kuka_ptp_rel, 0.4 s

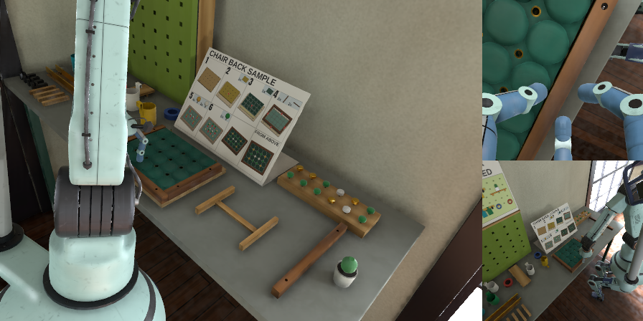R joints -48 9 131 -31 42 -91, 234 203 68, 8 -21 -97, -95 27 -14, 36, tips 0 -26 147, 22 13 147, -22 13 147. Torso joints 155. Base. Camera -320 -393 678, 73 35 -59, 50 -86 12

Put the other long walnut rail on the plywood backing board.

PTP_REL {A1 1.78, A2 -5.65, A3 -1.66, A4 4.57, A5 6.48, A6 -0.14}
GRIP(44.1)
SET_thumb({thumb_x 0.0, thumb_y -3.7, thumb_z -0.2})
SET_index({index_x 4.6, index_y 2.0, index_z -0.1})
SET_middle({middle_x -3.6, middle_y 1.4, middle_z 0.2})
